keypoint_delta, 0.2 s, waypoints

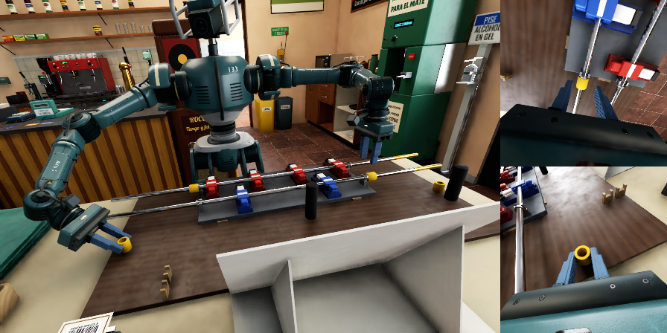R -361 405 449, 81 58 -7, -9 0 -100, 26. L 355 313 674, 1 100 0, -18 1 98, 41. Base. Camera 438, -3 43 90, 100 7 0

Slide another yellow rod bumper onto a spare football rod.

R502446511473529474479527522 L498499500503500501503501501 B500500500
